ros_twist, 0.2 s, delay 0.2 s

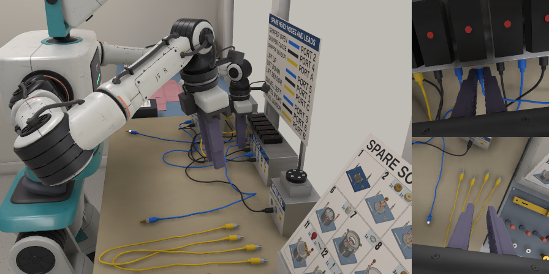R 406 -351 1099, 19 5 -98, 25 -97 0, 23. L 581 124 888, 6 1 -100, 2 -100 -1, 12. Base. Camera 270 -1067 1497, 14 89 -43, 99 -15 1

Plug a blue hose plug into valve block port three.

right_twist: {linear: {x: 0.000, y: 0.000, z: 0.000}, angular: {x: 0.00, y: 0.00, z: 0.00}}
right_gripper: {position: 0.023}
left_twist: {linear: {x: 0.024, y: 0.000, z: 0.000}, angular: {x: 0.01, y: -0.04, z: 0.00}}
left_gripper: {position: 0.000}
cmd_vel: {linear: {x: 0.000, y: 0.000}, angular: {z: 0.00}}
